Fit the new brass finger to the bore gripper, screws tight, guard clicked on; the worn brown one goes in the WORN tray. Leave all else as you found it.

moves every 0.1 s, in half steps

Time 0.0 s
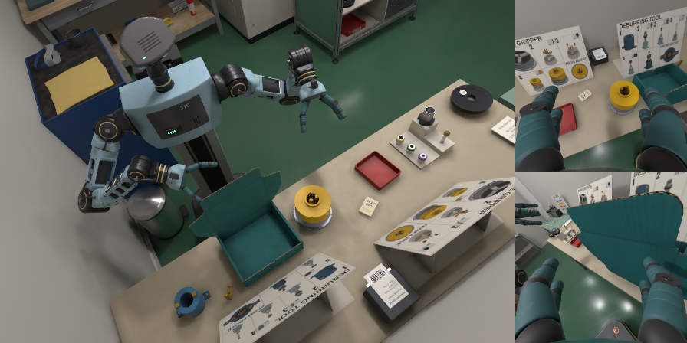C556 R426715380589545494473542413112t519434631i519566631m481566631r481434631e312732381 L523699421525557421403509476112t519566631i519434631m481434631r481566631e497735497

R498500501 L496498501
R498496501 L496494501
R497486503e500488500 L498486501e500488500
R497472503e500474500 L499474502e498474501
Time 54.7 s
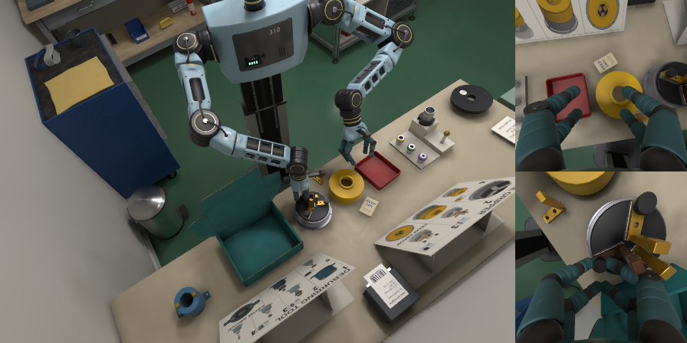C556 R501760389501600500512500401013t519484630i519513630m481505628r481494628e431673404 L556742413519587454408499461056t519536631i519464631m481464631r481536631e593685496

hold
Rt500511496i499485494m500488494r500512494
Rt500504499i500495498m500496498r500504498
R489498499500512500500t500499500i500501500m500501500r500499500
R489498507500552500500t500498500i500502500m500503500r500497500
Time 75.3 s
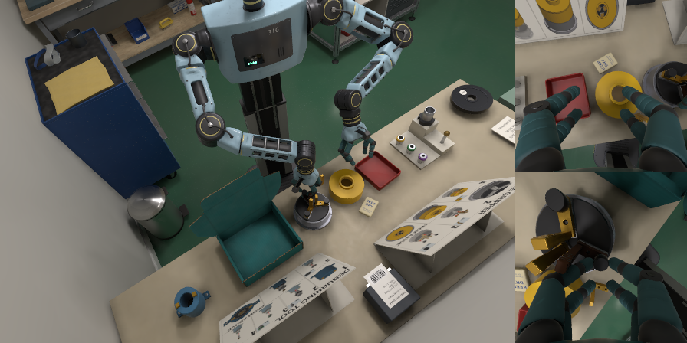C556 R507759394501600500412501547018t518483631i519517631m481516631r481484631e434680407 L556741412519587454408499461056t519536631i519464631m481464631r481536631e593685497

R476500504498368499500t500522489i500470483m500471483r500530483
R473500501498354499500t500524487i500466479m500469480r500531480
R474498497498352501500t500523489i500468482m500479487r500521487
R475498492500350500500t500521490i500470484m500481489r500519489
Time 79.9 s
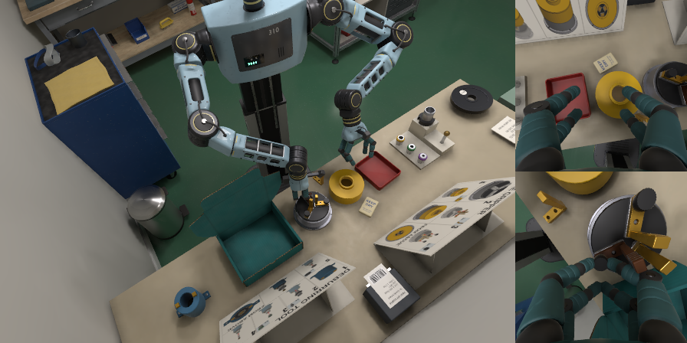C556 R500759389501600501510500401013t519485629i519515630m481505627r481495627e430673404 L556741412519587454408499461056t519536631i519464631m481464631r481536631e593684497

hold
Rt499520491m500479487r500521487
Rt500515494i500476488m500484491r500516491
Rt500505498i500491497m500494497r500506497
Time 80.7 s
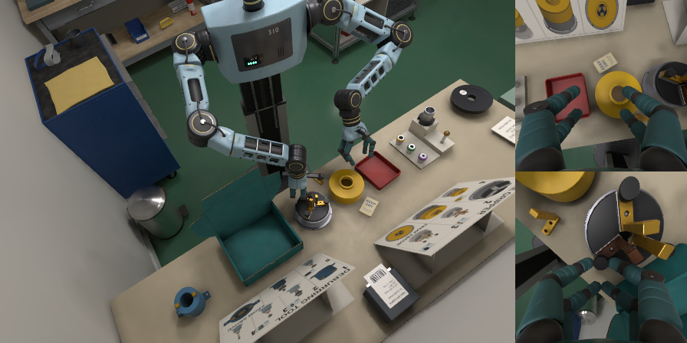C556 R500759391501600500476500403019t519482630i519517630m481508627r481492627e430673404 L555741412519587454408499461056t519536631i519464631m481464631r481536631e593685497

R508500523502646499500
R514500521502648499500
R517498516502650499500
R518498512502650499500
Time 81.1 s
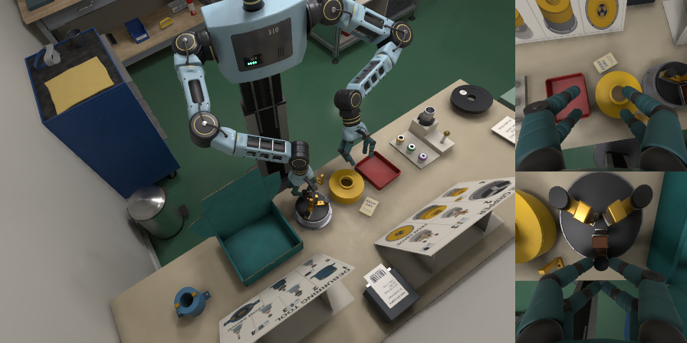C556 R503759394501600500409501458019t519482630i519518630m481508627r481492627e431676405 L555741412519587454408499461056t519536631i519464631m481464631r481536631e593685497

R519498507500650500500t500502500
R519500503500650500500
R520500499500640500500t500503500i500499500
R512500497502600499500
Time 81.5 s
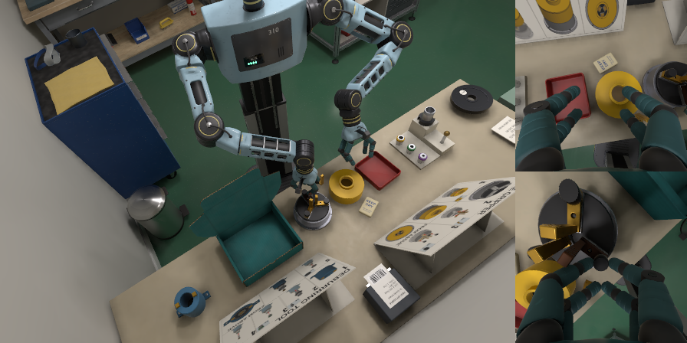C556 R506759394501600500409501542018t519483630i519517630m481508627r481492627e434679407 L556741413519587454408499461056t519536631i519464631m481464631r481536631e593685497

Rt500503499
R498498501500516500500
Ri500498500
Ri500498499
Rt500499500i500500501m500507503r500493503
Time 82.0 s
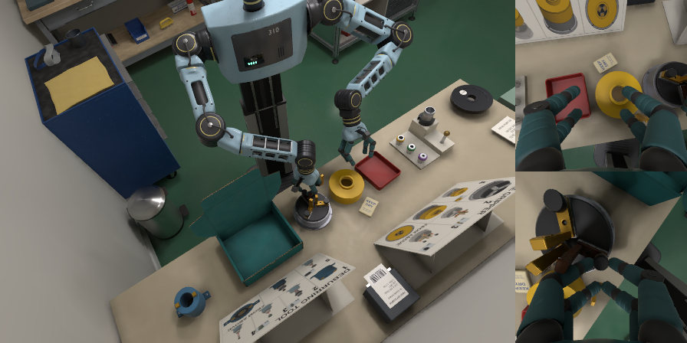C556 R507759394501600500416501554017t519484630i519517630m481508627r481492627e435680408 L556741412519587454408499461056t519536631i519464631m481464631r481536631e593685497

Rt500510497i500483494m500490497r500510497
R494498502500490500500t500522490i500467482m500474485r500526485
R488498503500450500500t500530482i500458468m500463470r500537470
R481498505500404500500t500526485i500462473m500470477r500530477
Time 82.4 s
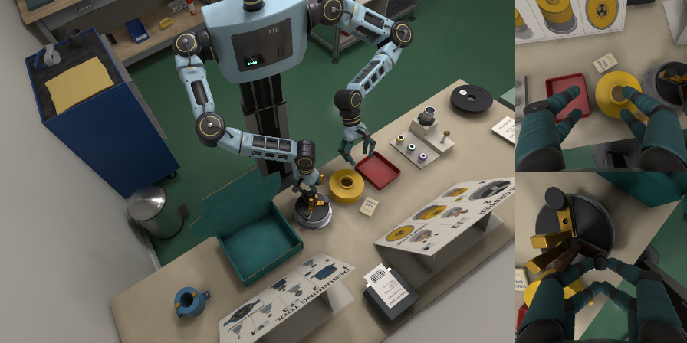C556 R507759394501600500411500546013t519485630i519514630m481505627r481495627e434680407 L556741412519587454408499461056t519536631i519464631m481464631r481536631e593685497

R476496504498368499500t499523489i500466479m500474482r500526482
R473496499498354499500t499521490i500468481m500476484r500524484
R474496495498350499500t500520491i500470483m500478486r500522486
R475496490498350501500t500519491i500472484m500479487r500521487
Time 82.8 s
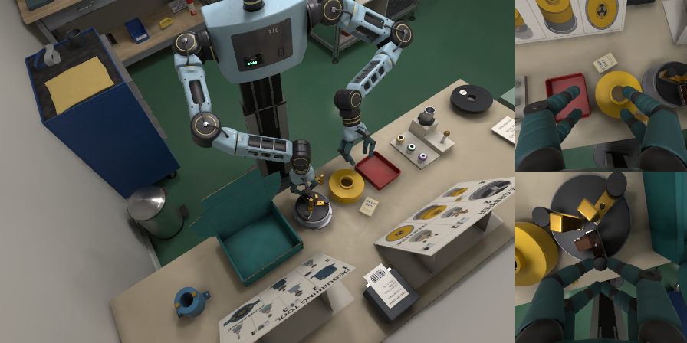C556 R503759394501600500406501467013t518485630i519514630m481505627r481495627e431677405 L555741412519587454408499461056t519536631i519464631m481464631r481536631e593685497

R480494487500350500500t500518492i500473485m500480488r500520488
R483494482500352500500t500517493i500474487m500482490r500518490
R488494480500352500500i500475487
R492494479498360499500t500516493m500483490r500517490
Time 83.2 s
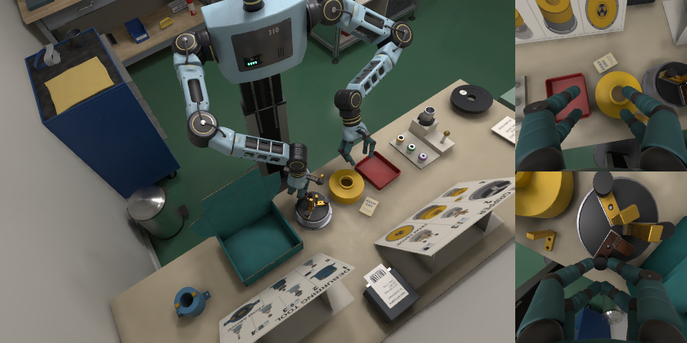C556 R500759391501600501467501406014t519485630i519515630m481505628r481495628e430674404 L556741412519587454408499461056t519536631i519464631m481464631r481536631e593685497

R496494486498400499500t500515494i500477489m500484491r500516491
R497494495499448498500i500478490m500485492r500515492
Rt500514495i500479490m500486493r500514493
Rt500513495i500479490m500487493r500513493
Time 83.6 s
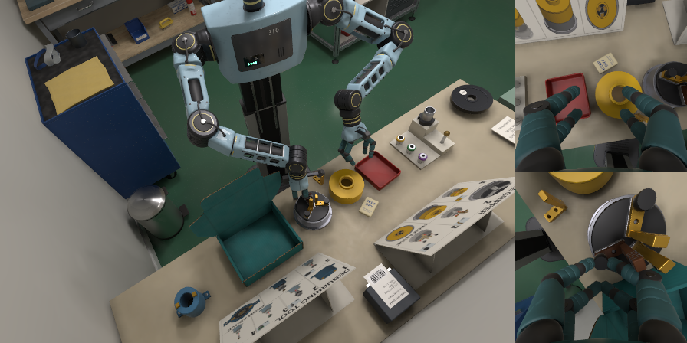C556 R500758389501600501510500401014t519485630i519515631m481505628r481494628e430673404 L556741412519587454408499461056t519536631i519464631m481464631r481536631e593684497

Rt500512495i500480491m500488494r500512494
Rt500509497i500486494m500492496r500508496
R498498501t500503499i500495498m500497499r500503499
R497500503500508500500t500499500i500501500m500501500r500499500
R498500509500550500500t500497500i500503500m500503500r500497500
R498500517500598500500
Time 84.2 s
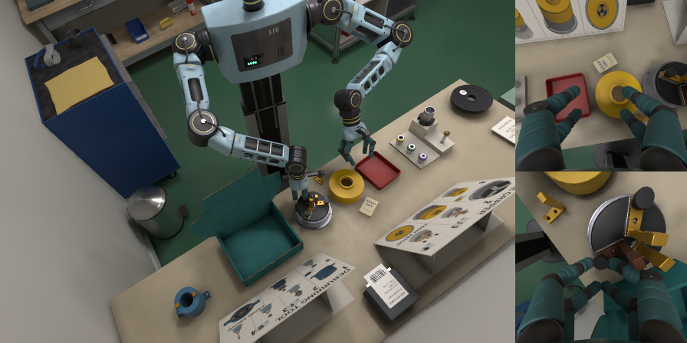C556 R500758390501600501503500400018t519483631i519517631m481507628r481492628e430673404 L555741413519587454408499461056t519536631i519464631m481464631r481536631e593684497

R504500522500632500500
R506502523500644500500
R512500522500648500500t500501500m500507501r500494501
R515498517500650500500t499500500m500508502r500492502
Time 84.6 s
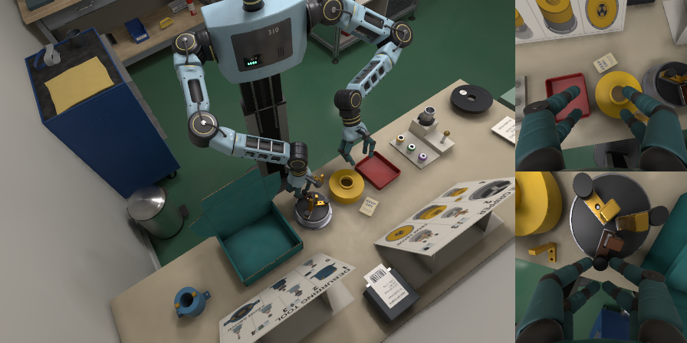C556 R501759393501600500429501430021t519482630i519519631m481510628r481490628e430675405 L555741412519587454408499461056t519536631i519464631m481464631r481536631e593685497

R518498514502650499500m500507502
R521498507502650499500m500505501r500495501
R521500503502650499500m500503501r500497501
R520500499500640500500
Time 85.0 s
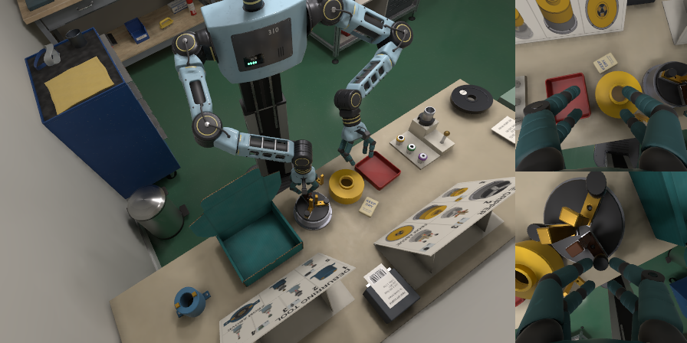C556 R505759394501600501401501512021t518481630i519519631m481517630r481483630e433679407 L555741412519587454408499461056t519536631i519464631m481464631r481536631e593685497

R512500497500600500500r500498501
Rm500501500
hold
Rm500501500
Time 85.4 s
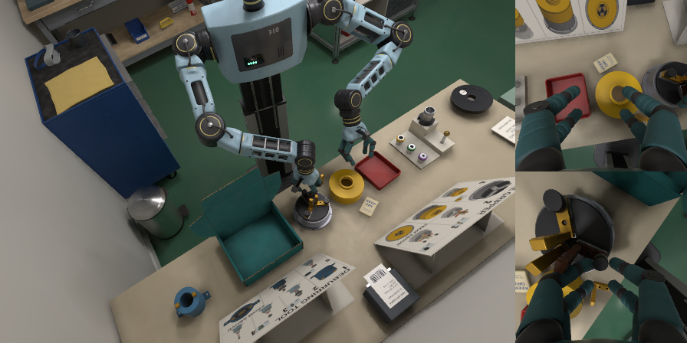C556 R507759394501600501415500553021t518481631i519519631m481518631r481481631e434680408 L556741412519587454408499461056t519536631i519464631m481464631r481536631e593685497

hold
R498498501t500504500i500496500m500496500r500504500
hold
R496498501500492500500t500499500i500499500m500501500r500501500
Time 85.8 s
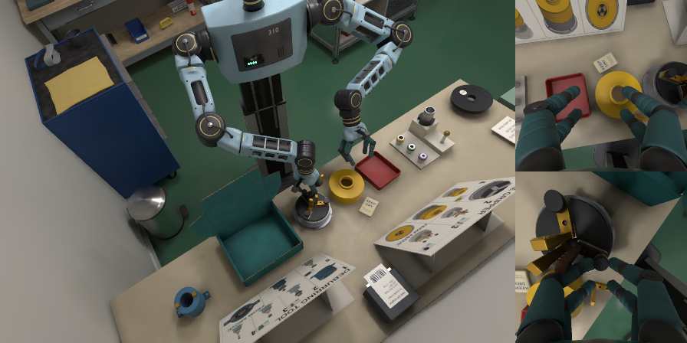C556 R507759394501600500415501553017t518483631i519517631m481516631r481484631e435680408 L556741412519587454408499461056t519536631i519464631m481464631r481536631e593685497

R489498505500450500500t500507497i500486495m500488495r500513495
R483498507498404501500t500518491i500471484m500473485r500528484
R476496504498368499500t500527485i500461473m500462474r500538473
R475496500498354499500i500463474m500472480r500527480
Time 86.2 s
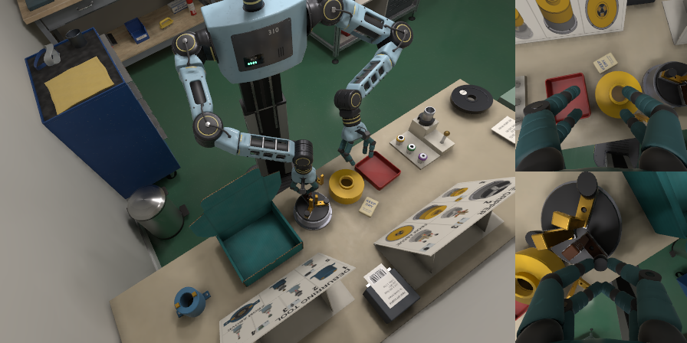C556 R504759394501600500400501500013t518485629i519514630m481505626r481496626e433679406 L555741412519587454408499461056t519536631i519464631m481464631r481536631e593685497

R474494497499350498500i500463475r500527481
R477494492498350501500t500525487m500474482
R480496487500352500500
R483496482498352501500
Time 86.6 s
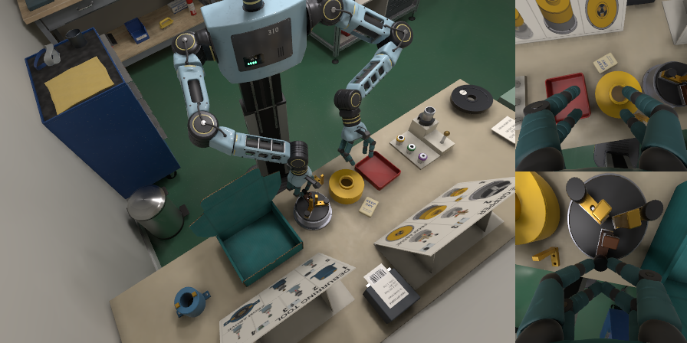C556 R501758393501600500438501422013t518485629i519514630m481505626r481496626e430675405 L555741412519587454408499461056t519536631i519464631m481464631r481536631e593684497

R487498481500352500500
R492496479498358501500
R494498487500400500500t501524488r500525482
hold
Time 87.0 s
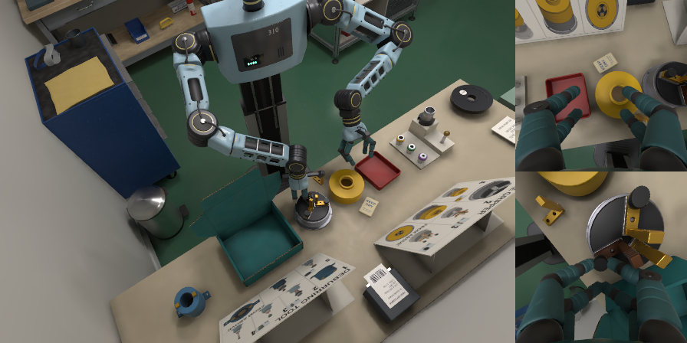C556 R500758389501600500507500400013t518485629i519514630m481505626r481496626e430673404 L555741412519587454408499461056t519536631i519464631m481464631r481536631e593685497

R498498501i500464476m500475483
hold
hold
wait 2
R496486501500498500500 Lt500488500i500512499m500512500r500488500
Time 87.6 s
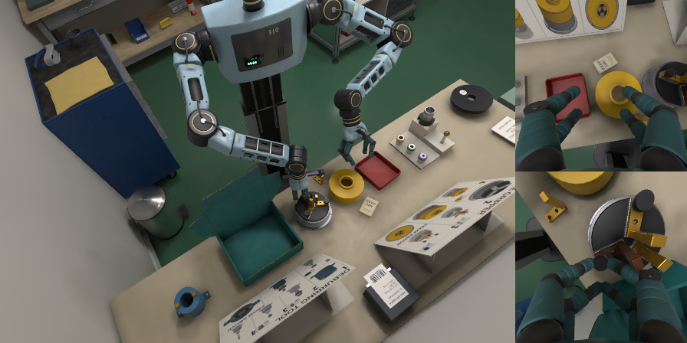C556 R500758389501600500510500400013t519485629i519514630m481505626r481496626e430673404 L555741412519587454408499461056t519536631i519464631m481464631r481536631e593685497

R496470501
R498444499 Lt500493500i500508500m500508500r500492500
R496426493500502500500 L494498500t500490497i500516496m500516496r500484496
R494410471500504500500 L468494488502496501500t500498500i500503500m500503500r500497500
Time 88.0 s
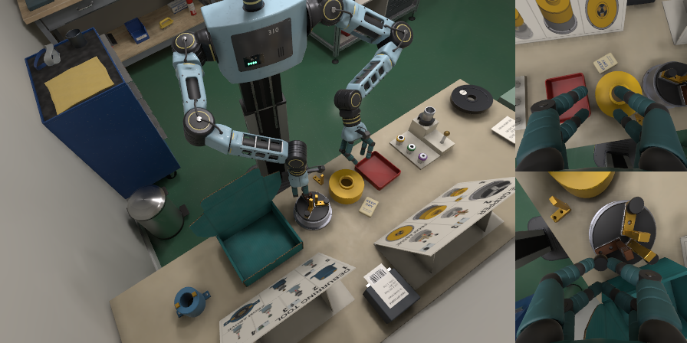C556 R500750389501600500510500401013t519485629i519514630m481505626r481496626e428669402 L555741412519587454408499461031t519524630i519476630m481476630r481524630e593685496

R491406444500506500500 L436490472505492503500t500488497i500517495m500517495r500483495
R480408418500508500500 L405486455507490504500t500502502i500497502m500496502r500504502
R468416403501512502500 L386484446509488504500i500495502r500505502
R450430398501514502500 L377482442512488505500e417540377
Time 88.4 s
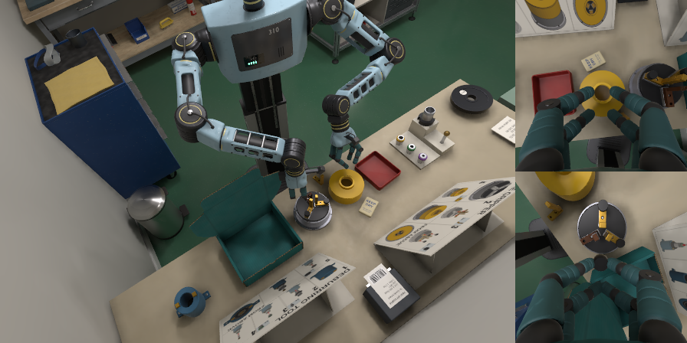C556 R497734377501600500506500400013t519485629i519514630m481505626r481496626e426661400 L542740406519589459410499456023t519521631i519481630m481481630r481519630e584694484

R435442397498516501500 L373480443512488505500m500496501e420510366
R425450400498518501500 L375480443510488506500e426480365
R422456403498518501500t499523489i501464476r500525483 L379486444510488506500e424462371
R431462415500516500500 L393500448e428458393
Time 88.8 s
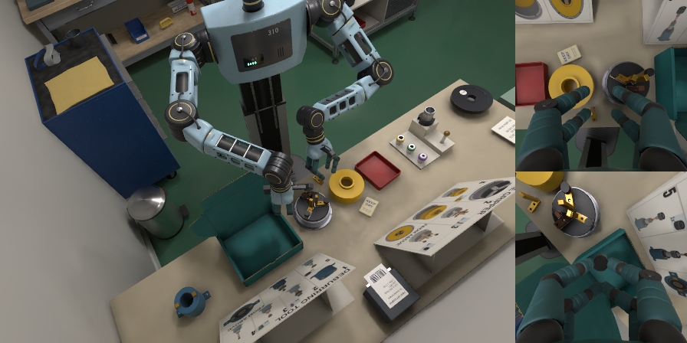C556 R485725359500600500496500400013t519485629i519514630m481505626r481496626e421657400 L521737396520592467414500449029t519523631i519477631m481477631r481523631e570693461

R444468430500514500500 L411516454505494505500e431470421
R466478459 L433530460
R485488483 L450534470
Ri501465477m500476484r500524483 L472526483
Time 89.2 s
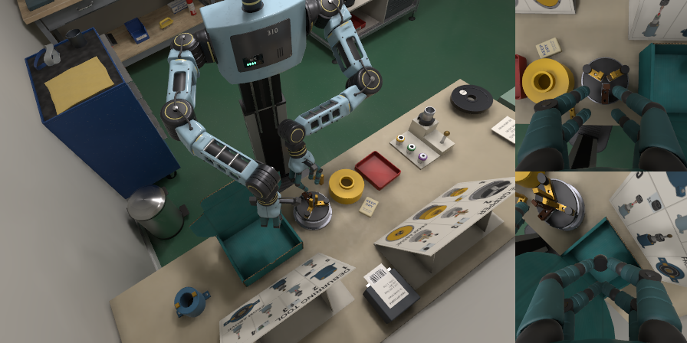C556 R478721349501600501490501401013t518485629i519514630m481505626r481496627e420656399 L507741388520593470416501446029t519523631i519477631m481477631r481523631e558690450

hold
R502498506498500501500
hold
hold
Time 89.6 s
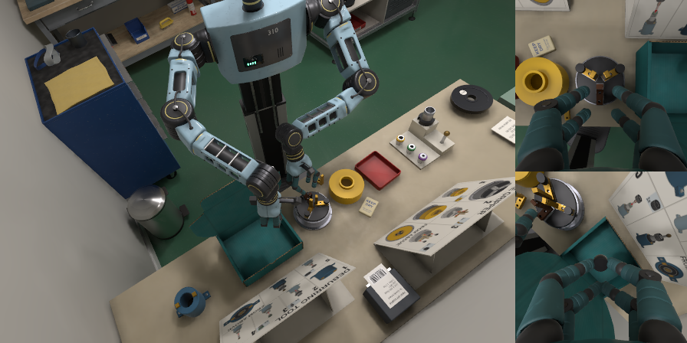C556 R478721349500600500490500401013t518485629i519514630m481505626r481496627e420656399 L505743387519593470415500447029t519523631i519477631m481477631r481523631e556690450

L501500502
hold
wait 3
Rt501522490i501465477
R501498504 L503498505
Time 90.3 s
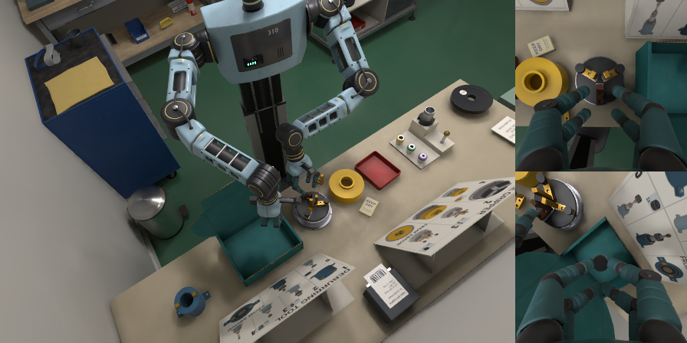C556 R478721349500600500490500401013t518485629i519514630m481505626r481496627e420656399 L505743387519593470415499447029t519523631i519477631m481477631r481523631e557690450

R503498505
hold
Ri501466478m500477485r500523484
hold
L501500502
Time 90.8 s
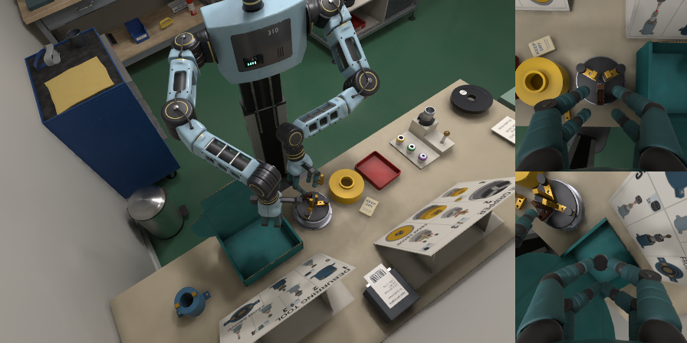C556 R478721349500600500490500401013t519485629i519514630m481506626r481496627e420656399 L506743387519593470415499447029t519523631i519477631m481477631r481523631e557690450

Rt499521490i501466479m500478486r500522485
Ri501467479 L502516501
Rt500521491i501467479 L502536501499500498500
Ri501467479 L506548498
